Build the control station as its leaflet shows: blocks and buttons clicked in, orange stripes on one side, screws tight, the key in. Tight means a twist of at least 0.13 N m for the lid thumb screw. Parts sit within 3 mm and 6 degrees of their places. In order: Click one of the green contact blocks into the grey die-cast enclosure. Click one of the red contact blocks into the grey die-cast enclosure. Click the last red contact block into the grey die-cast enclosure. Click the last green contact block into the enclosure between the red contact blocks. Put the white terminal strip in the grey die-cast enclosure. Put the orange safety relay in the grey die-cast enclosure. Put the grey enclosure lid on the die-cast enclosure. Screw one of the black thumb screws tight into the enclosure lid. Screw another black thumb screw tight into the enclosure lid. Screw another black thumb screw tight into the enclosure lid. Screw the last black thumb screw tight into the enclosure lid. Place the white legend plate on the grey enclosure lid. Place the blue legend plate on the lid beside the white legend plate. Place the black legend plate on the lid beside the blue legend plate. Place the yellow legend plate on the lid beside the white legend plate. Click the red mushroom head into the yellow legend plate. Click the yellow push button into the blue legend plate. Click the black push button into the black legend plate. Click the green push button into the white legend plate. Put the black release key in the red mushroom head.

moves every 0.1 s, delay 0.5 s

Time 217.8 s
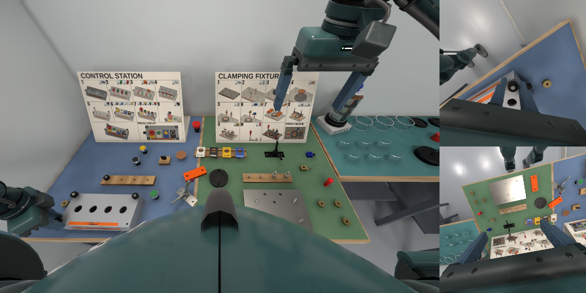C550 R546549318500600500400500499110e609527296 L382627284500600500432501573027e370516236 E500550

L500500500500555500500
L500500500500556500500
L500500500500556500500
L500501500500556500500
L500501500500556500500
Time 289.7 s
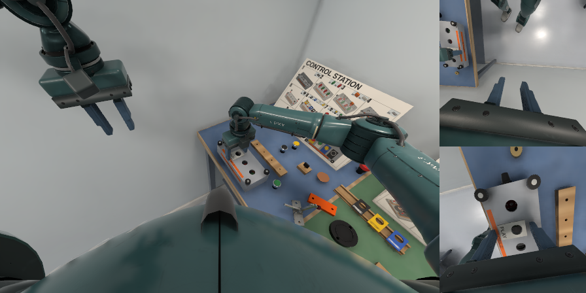C550 R518627349500600500587500549070e580561307 L448560314500600500406500465034e393486267 E500550

R524486485
R535490479
R543494475
R550496471
R555497467
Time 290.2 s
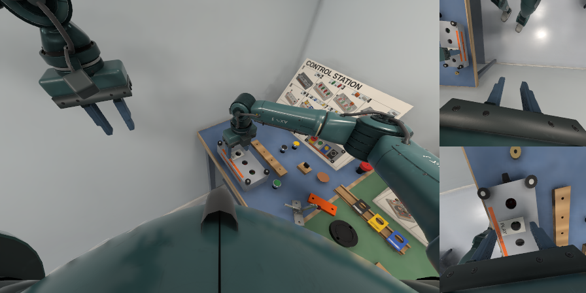C550 R519623348500600501587500549070e582559307 L448560314500600500406500465034e393486267 E500550

R558501464
R557504463
R556505464
R555504466
R553502466
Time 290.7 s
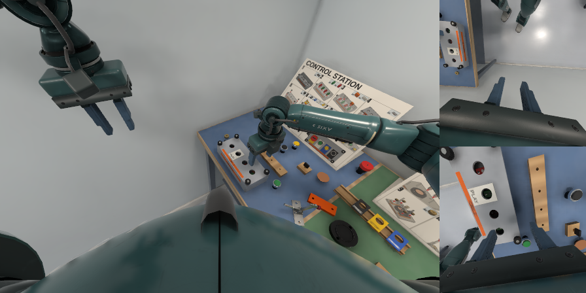C550 R541619335500600501587499549070e603556298 L448560314500600500406500465034e393486267 E500550

R552501465
R552501464
R553500463
R553498464
R555498466
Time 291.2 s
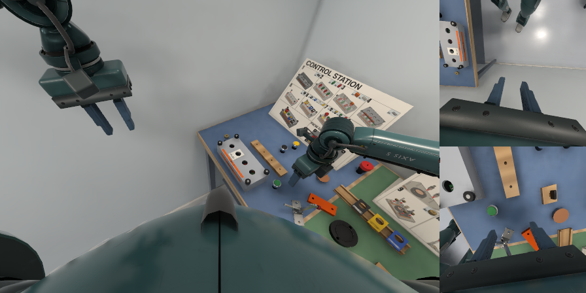C550 R572620316500600501587500549070e627550272 L448560314500600500406500465034e393486267 E500550

R555498468e498475449
R552499469
R547501471
R543503472
R538505477
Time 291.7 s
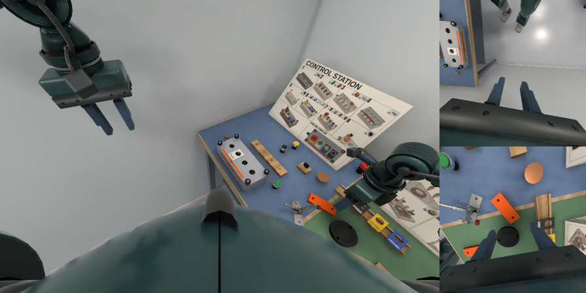C550 R601620297500600501587500549070e637536240 L448560314500600500406500465034e393486267 E500550

R533508480
R524514487
R515518493
R507517498
R501513500
